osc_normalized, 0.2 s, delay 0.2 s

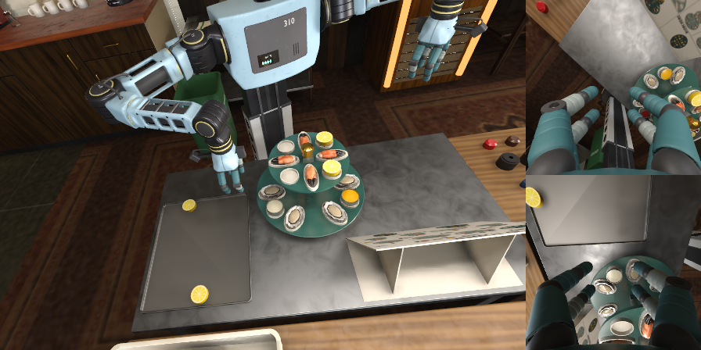R 370 -284 252, 0 1 -100, -93 37 0, 54, tips 19 -35 131, 19 35 131, -19 35 130, -19 -34 131. L 402 293 403, 0 -1 -100, 44 -90 0, 41, tips 18 29 131, 19 -28 132, -19 -28 131, -19 29 131. Base. Camera 864 -310 824, -63 14 -77, 39 91 -15

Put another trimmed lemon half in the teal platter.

[-0.126, -0.198, -0.098, 0.000, 0.000, 0.000, 0.01, 0.000, 0.000, 0.000, 0.000, 0.000, 0.000, 0.000, 0.000, 0.000, 0.000, -0.008, 0.000, 0.000, 0.000, 0.000, 0.000, 0.000, 0.000, 0.27, 0.000, 0.000, 0.000, 0.000, 0.000, 0.000, 0.000, 0.000, 0.000, 0.000, 0.000, 0.000, 0.000, 0.000, 0.000]
